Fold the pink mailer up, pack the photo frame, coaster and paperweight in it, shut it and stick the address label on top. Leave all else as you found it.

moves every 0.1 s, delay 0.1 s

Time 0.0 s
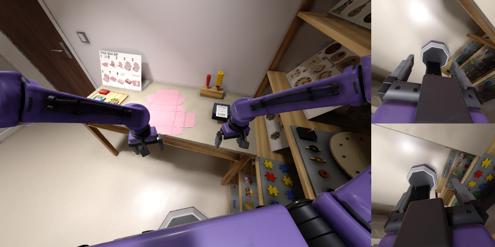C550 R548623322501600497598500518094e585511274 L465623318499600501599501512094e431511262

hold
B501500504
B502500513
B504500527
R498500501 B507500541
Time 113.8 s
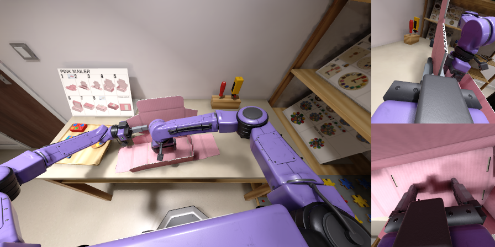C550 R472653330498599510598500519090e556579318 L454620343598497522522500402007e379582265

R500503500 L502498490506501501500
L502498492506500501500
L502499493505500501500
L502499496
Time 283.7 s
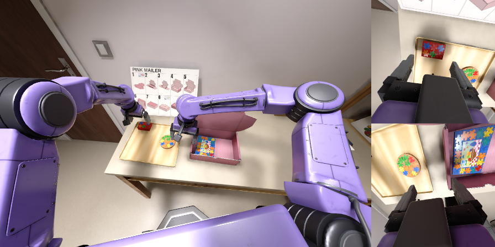C550 R492627330492600498598508484094e575554314 L442633368502598521598502480094e440534286

R461520507499500497500 L500512506
R465523507500500497500e457515506 L500513504
R470524507500500497500 L500512503
R477527507500500498500 L501513502
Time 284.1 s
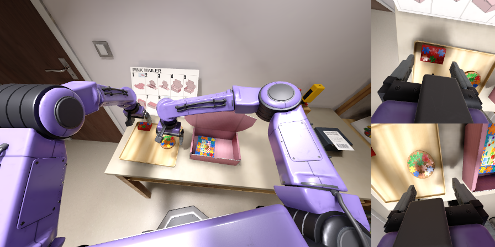C550 R478634333497600497599502484094e558558316 L442638370502598521598502480094e440538288

R485529506500500498500 L501512502
R493529505e487520502 L501511501
R498526503 L500509501
R500517501501500501500
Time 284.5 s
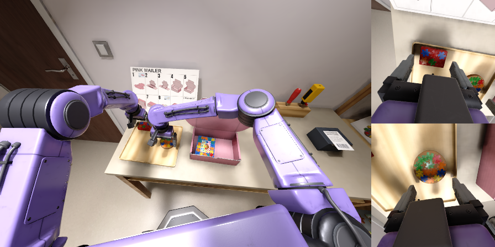C550 R472645335500600496599499484094e551565317 L442642371502598522598502480094e440541290

L500503499
hold
hold
hold
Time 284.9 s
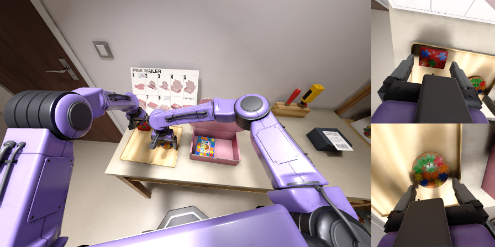C550 R472648335499600497599500484094e551567317 L442644370502598522598502480094e439542290

hold
R500502501
R500504501 L500501500
R500506500 L500503500500500500497
R499506500 L500504501500500500507
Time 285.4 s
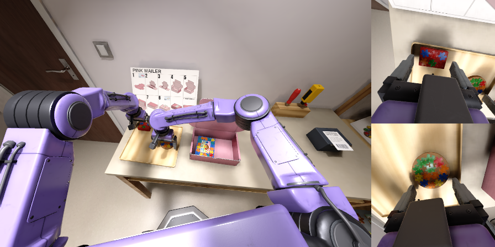C550 R472649335499600497599500484094e551567317 L442644370502598522598502480094e439542290

R499506500 L500504501
R499505501 L500504500
R500504502 L500504500500500500496
R500503503 L501505500
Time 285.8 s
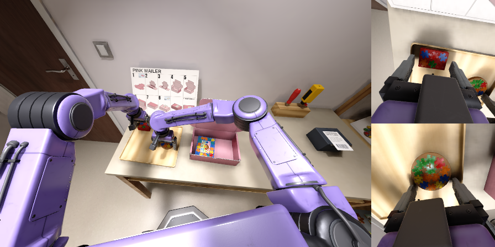C550 R472651335499600497599500484094e550568317 L442646371502598522598502480090e439543291

R500502504 L501505501
R500501505 L500505501
R501500506 L500504501
R501500507 L500504500
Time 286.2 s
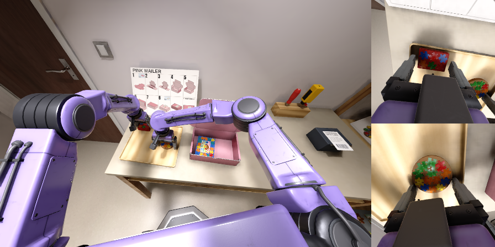C550 R472652337499600497599500484094e550569317 L442648371502598521598502480087e439545291

R501500507 L500504500
R501500507 L500504501
R502500507 L500504501
R502500507 L499504501
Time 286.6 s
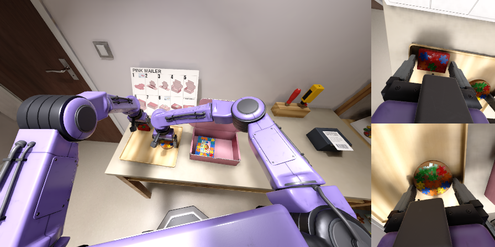C550 R472652339499600497599500484094e550569317 L442649371502598521598502480087e439546292

R502500506 L499504501
R501500505 L499504500
Re501504500
hold
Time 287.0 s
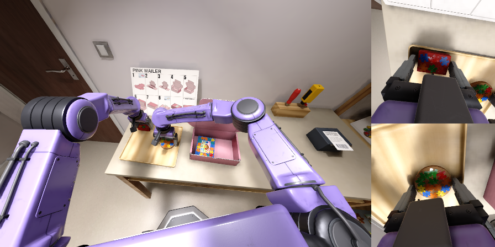C550 R473652342499600497599500484094e550570317 L442651371502598521598502480087e439547292

L500500500
hold
R500500500
R500500500500500500460 L500500500500500500460
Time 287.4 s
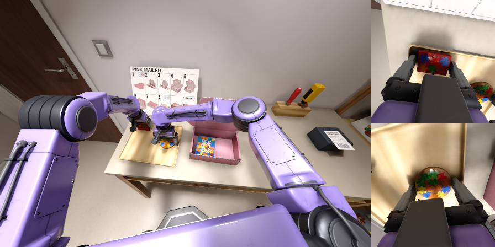C550 R473651342499600497599500484094e550569317 L442649371502598521598502480087e439546292

R500500500500500500460 L500500500500500500460
R500500500500500500460 L500500500500500500460
R500500500500500500490 L500500500500500500490
R500500500500500500490 L500500500500500500490
R500500500500500500490 L500500500500500500490
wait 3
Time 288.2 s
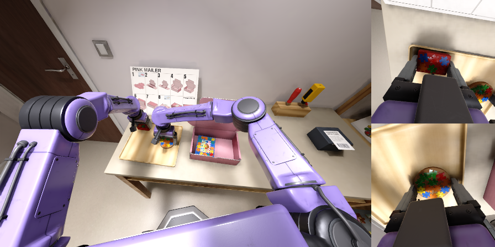C550 R473651342499600497599500484088e550569317 L442649371502598522598502480074e439546292

hold
R500495499 L501496500
R501490499 L501492500
R501485498 L500488499
R501482497 L500486497
R502479496 L500484496
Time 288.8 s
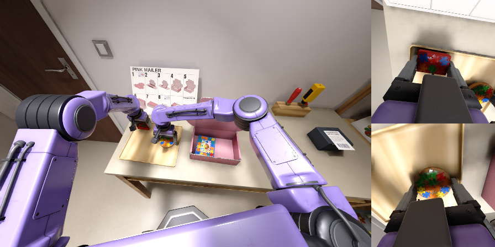C550 R473647341499600497599500484088e551566317 L442647371502598522598502480074e439543291

R505476495e509488500 L499483495500501500500
R509474494 L499483493500503500500
R512473492 L499482489500504500500
R515475491 L500481485500505500500
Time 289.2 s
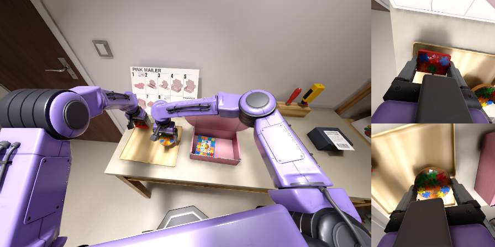C550 R475639339499600497599500484088e556561316 L441641369503598522597502478074e439538288

R517479490 L499480483500506500500
R522483490e524489498 L499482480499506500500e499477486
R526486490 L499484477499506500500
R532488491 L499486476499507500500
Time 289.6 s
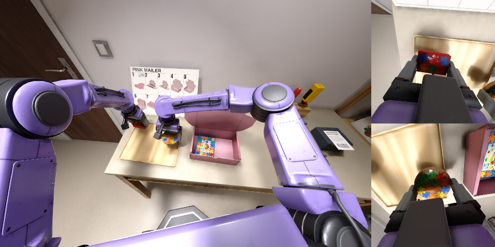C550 R482631336499600497599500484088e565556316 L441634362504598521596502471074e438529283

R536491492 L500487475500508500500
R538493494e537496493 L500488474500509500500
R539496495 L501489473500509500500
R541498496 L501491472499510500500
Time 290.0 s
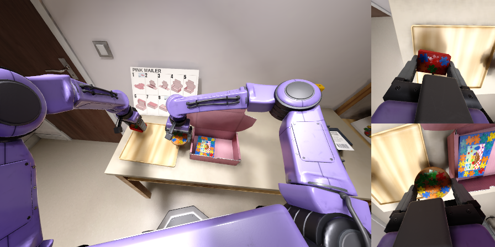C550 R495628333499600497599501484088e578553313 L441630353506598521592503461074e435522276

R542500495e539501487 L501492472499510500500
R542502494 L501493471499510500500
R540504494 L501493471500510500500
R536504496 L501494471500509500500
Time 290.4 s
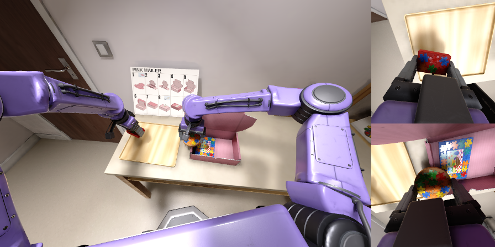C550 R510628331499600497599501484088e592553308 L441626342509598520586503450074e431516269

R532506498e527508487 L500494472500509500500
R528511501 L500496474499509500500
R524519502 L500497475499509500500
R519525502 L501498477499508500500
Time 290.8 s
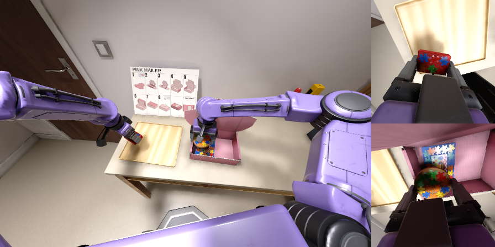C550 R521631331499600497599501484088e601557303 L441625331511598519580503440074e428512263

R513527501 L501498479500507500500
R507526500 L502498480500507500500
R503524500e500513503 L501499481500506500500
R501521500 L501499483499506500500
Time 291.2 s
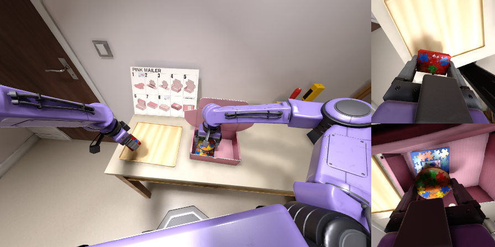C550 R526641331499600497599500484088e603561303 L442624323513598518574503432074e425509257

R501519501 L501500485499505500500
R500517501 L502500487500504500500
R500514502 L502500488500503500500
R500508501
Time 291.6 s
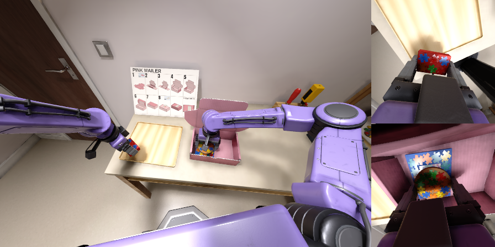C550 R526648331499600497599500484088e602565304 L442624317514598517570503428074e424508254

hold
hold
hold
hold
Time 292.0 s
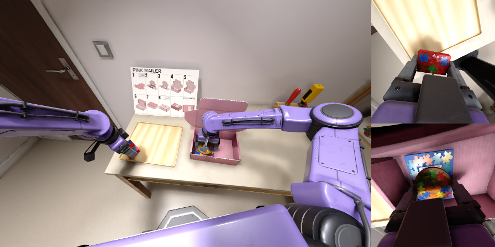C550 R526649332499600497599500484088e602565305 L442625316514598516569502427074e424508254

R500500500
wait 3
R500500500500500500514
R501500501
R501501502
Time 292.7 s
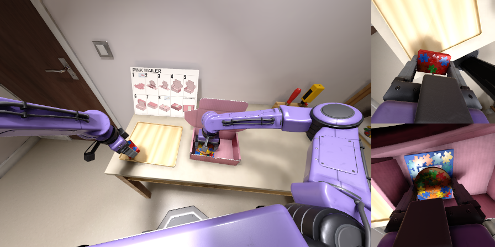C550 R526649332500600497599500484094e602565305 L442624316514598516569502427074e424508254

R501501502
hold
hold
R500499500
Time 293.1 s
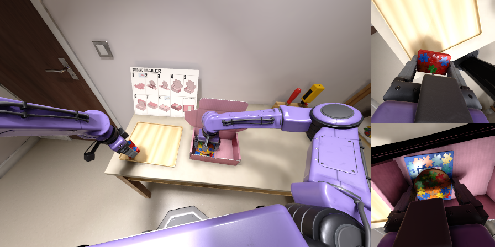C550 R526649332500600497599500484094e602565305 L442624316514598516569502427074e424508254

hold
R500498500
R500497499
R500494499
R501490498
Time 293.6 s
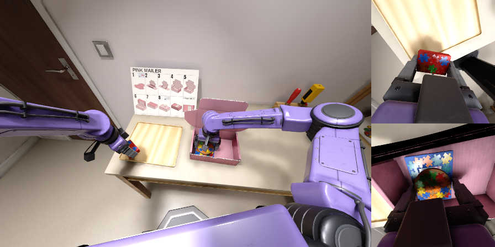C550 R526648332499600497599500484094e602564304 L442624316514598516569502427074e424508254

R501487498
R501485499
R500484499
R500481500
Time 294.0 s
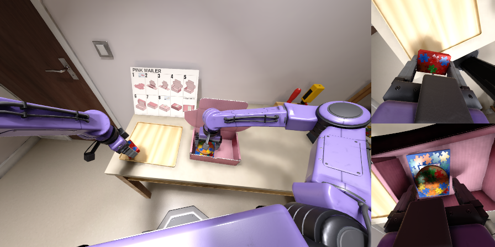C550 R527643332499600497599500484094e603562303 L442624316514598516569502427074e424508254

R500479499e504493496
R500477499
R501477497
R502478497500499500500
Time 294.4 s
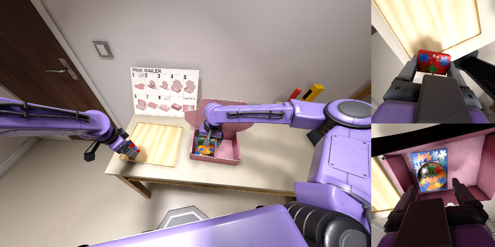C550 R527635331499600497599500484094e604559301 L442625316514598516569502427074e424508254

R502480497500498500490
R503482497500495500500
R504484497500492500494
R506485495499491500500
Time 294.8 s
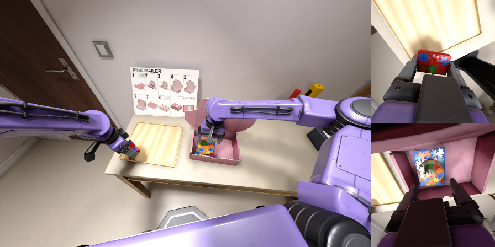C550 R528628330499600497599500489077e606556299 L442625316514598516569502427074e424508254

R508486494499490500493e509501492
R510487493500490500500
R511489493500491499500
R508492495500494499500
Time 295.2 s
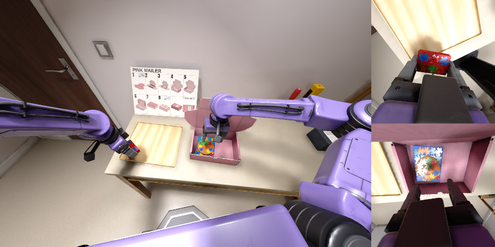C550 R531623327500600497600500502070e610556296 L442624316514598516569502427074e424508254

hold
R501499499500499500500
hold
hold
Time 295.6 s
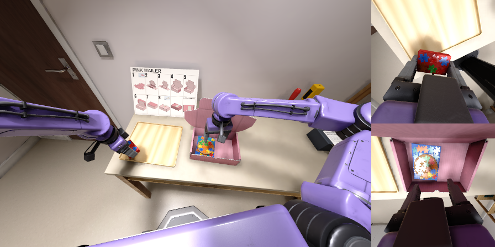C550 R533622327500600497600500505070e611556295 L442624316514598516569502427074e424508254

hold
B499500494
B496500482
L501499499 B492500465
B489500451
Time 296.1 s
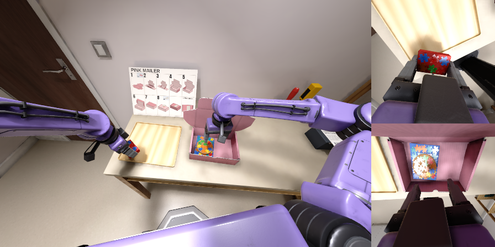C550 R533622326500600497600500505070e613556292 L442625315514598516569502427074e425508254

L503498499 B487501439
R502500499 B485501431
B484501427
L500500500 B484501427
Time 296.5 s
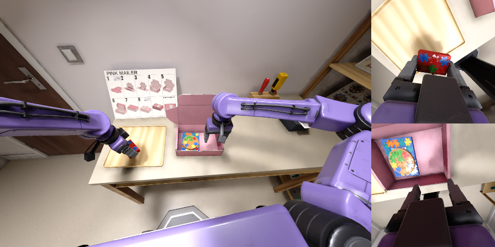C550 R533622327500600497600500504070e613556291 L443624316514598516569502427074e425508255

B485501429
B486501436
B488501446
B491501459
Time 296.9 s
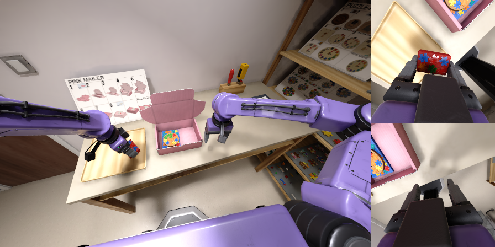C550 R533622327500600497600500505070e612556292 L443624316514598516569502427074e425508255

B494500474
R498500500 L498500500 B497500489
L498500499
R498500501 L498500499
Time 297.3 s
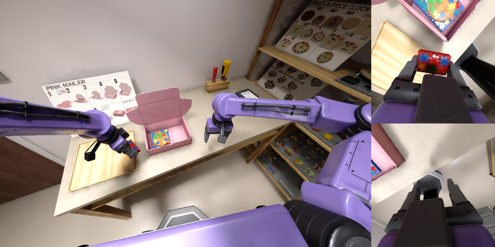C550 R533622327500600497600500505070e611556295 L442624316514598516569502427074e424508254

hold
R500500500
hold
hold
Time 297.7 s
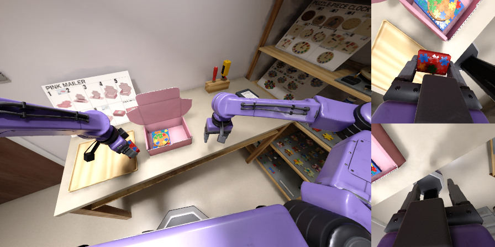C550 R532622327500600497600500504070e611556295 L442624315514598516569502427074e424508254

hold
L507499505500502500500
L515498511500505500500
L522497517500507500500
L525497520500509500500
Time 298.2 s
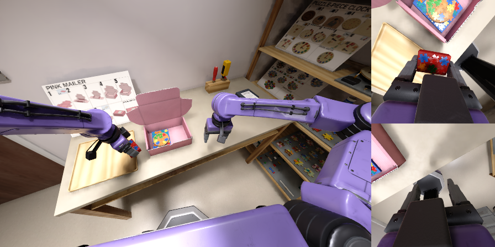C550 R532622327500600497600500504070e611556295 L446624318514598516566502425074e426509257

L527498522500510500500
L529499523500510499500
L532500525501511499500
L534501527501511499500
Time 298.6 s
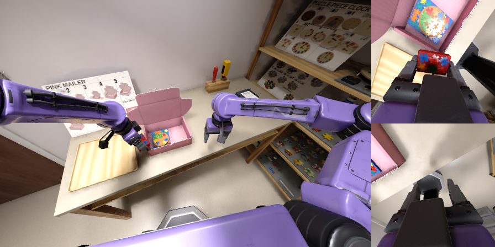C550 R532622327500600497600500504070e611556295 L455623325516598513556502417074e429512264

L538502529501511500500
L541503529500510500500
L543503528500510500500
L543503526500509499500
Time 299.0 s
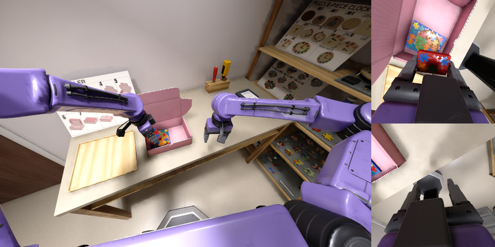C550 R532622327500600497600500504070e611556295 L469624335518598511544502410074e435519273

L542504524501509499500
L540507522501509499500
L537514520501508500500
L532521519501506500500
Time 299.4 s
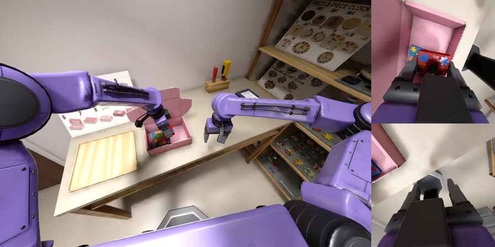C550 R532622327500600497600500504070e611556295 L484626344520598509533502406074e443527281

L524529514501504500500
L515534510501503500500
L507535505
L502533503
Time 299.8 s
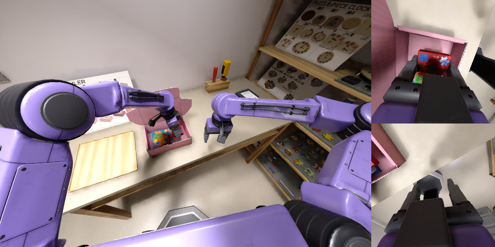C550 R532622327500600497600500505070e611556295 L493637348520598508528502404074e448537287

L500530501
L499526500
L499517500
hold
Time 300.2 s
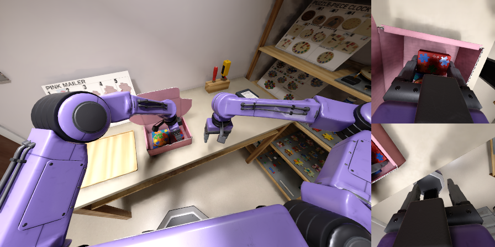C550 R532622327500600497600500505070e611556295 L493648349520598508527502404074e449543290

hold
hold
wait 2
L500501500
hold
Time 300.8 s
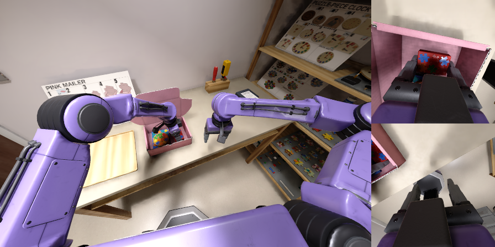C550 R532622327500600497600500504070e611556295 L493649349520598508528503404074e449544290

L499502499
L499502499
L499503499
hold
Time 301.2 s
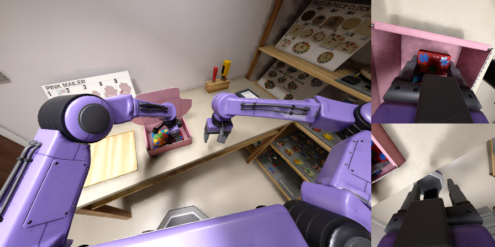C550 R532622327500600497600500504070e611556295 L493650349520598508528503404074e449544291

L500502500
L500502500
L501503500
L500500500
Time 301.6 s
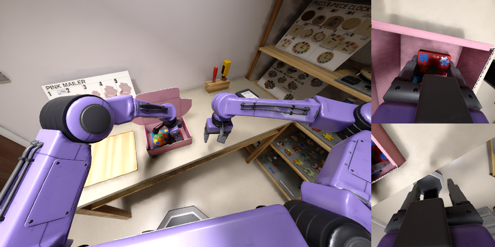C550 R532622327500600497600500505070e611556295 L493651349520598508527502404074e449545291

hold
hold
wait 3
L500500500500500500515
L501501500
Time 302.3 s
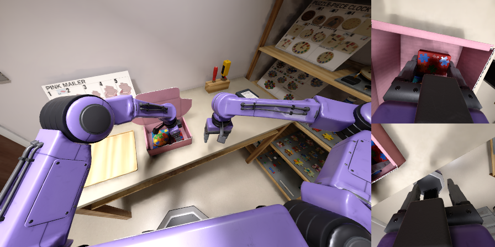C550 R532622327500600497600500504070e611556295 L493651349520598508528503404074e449545291

hold
hold
hold
L500498500
L499493500
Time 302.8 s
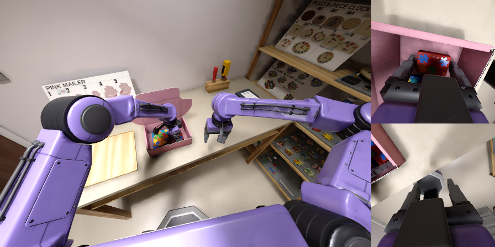C550 R532622327500600497600500504070e611556295 L493651349520598508528502404089e449545291

L499488500
L499490500
L500495500
hold
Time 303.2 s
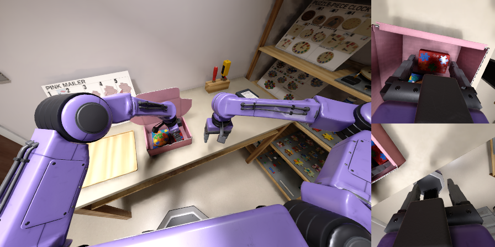C550 R532622327500600497600500504070e611556295 L493648349520598508528503404089e449543290

hold
L500500500
R500499500 L500499500
R500495500e500495500 L500495500e499495500
R500487500e500487500 L500487500e499487500
